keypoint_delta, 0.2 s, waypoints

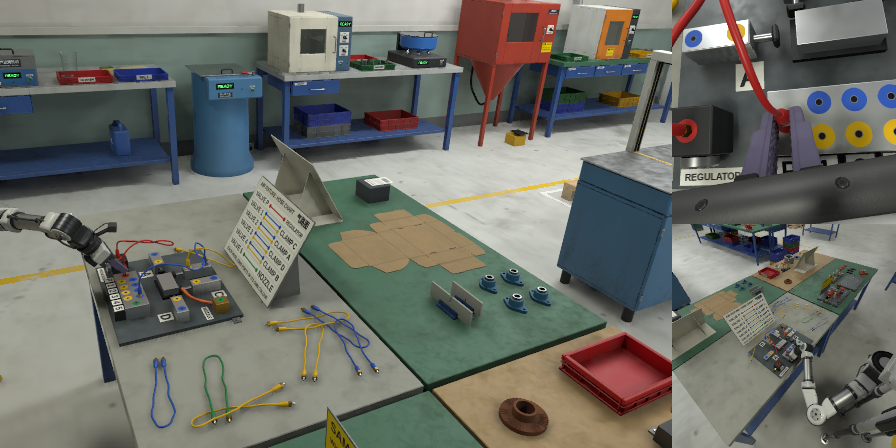R -615 923 1566, 51 78 36, 58 0 -81, 13. Base. Camera 1003, 2 43 90, 100 -5 0

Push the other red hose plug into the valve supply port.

R500503500507500490493500510 B500500500
